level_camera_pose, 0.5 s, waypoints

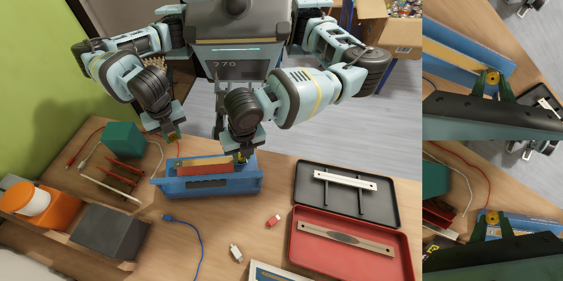R -177 495 356, 0 100 0, 91 0 41, 27. L 33 526 290, 0 100 0, 96 0 27, 27. Camera 624, -9 82 56, 99 11 0
R456624339500600500591500541027 L508632323500600500596500527027

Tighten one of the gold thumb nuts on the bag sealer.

R456624339500600500591500541017 L508631323500600500591500459017
